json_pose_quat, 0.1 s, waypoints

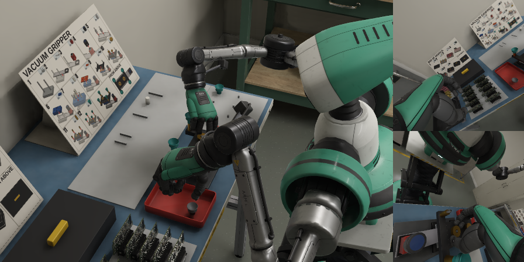R 439 -17 109, 10 14 -99, -76 65 1, 26, tips 17 28 124, 24 68 125, 7 69 125, -10 40 62, -21 39 56. L 321 400 350, 0 0 -100, -100 0 0, 34, tips 15 -23 124, 24 -71 125, 7 -71 125, -10 -40 66, -21 -39 60. Base. Camera 28 1088 1169, 27 -70 -66, -93 -36 0
{"right": {"position": [0.439, -0.017, 0.109], "rotation": [0.076, -0.419, 0.904, 0.040], "gripper": 0.026, "thumb": [0.017, 0.028, 0.124], "index": [0.024, 0.068, 0.125], "middle": [0.007, 0.069, 0.125], "ring": [-0.010, 0.040, 0.062], "little": [-0.021, 0.039, 0.056]}, "left": {"position": [0.321, 0.400, 0.350], "rotation": [0.000, 0.707, -0.707, 0.000], "gripper": 0.034, "thumb": [0.015, -0.023, 0.124], "index": [0.024, -0.071, 0.125], "middle": [0.007, -0.071, 0.125], "ring": [-0.010, -0.040, 0.066], "little": [-0.021, -0.039, 0.060]}, "base": [0.000, 0.000, 0.000]}

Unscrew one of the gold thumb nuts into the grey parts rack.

{"right": {"gripper": 0.027, "thumb": [0.016, 0.028, 0.124], "little": [-0.020, 0.039, 0.055]}, "left": {"position": [0.321, 0.400, 0.349], "gripper": 0.033, "thumb": [0.015, -0.022, 0.124], "index": [0.024, -0.071, 0.126], "ring": [-0.011, -0.040, 0.066]}, "base": [0.000, 0.001, 0.000]}
